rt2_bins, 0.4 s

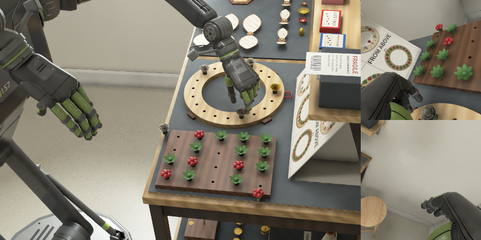R 446 -228 499, 0 0 -100, 100 0 0, 96, tips 15 -12 123, 21 106 124, 4 106 125, -13 107 122, -28 104 102. L 546 349 74, 4 -3 -100, -86 52 -5, 30, tips 15 -16 124, 15 -78 125, 7 -44 74, -9 -40 65, -21 -39 60. Base. Camera 1036 -837 1217, -37 63 -68, 90 43 -9

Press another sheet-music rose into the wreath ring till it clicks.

0 127 128 128 128 128 128 0 128 128 128 128 128 128 128 128 128 128 128 128 128 128 128 112 138 124 128 128 128 176 128 128 128 128 128 128 128 128 128 128 128 128 128 128 128 128 128 128
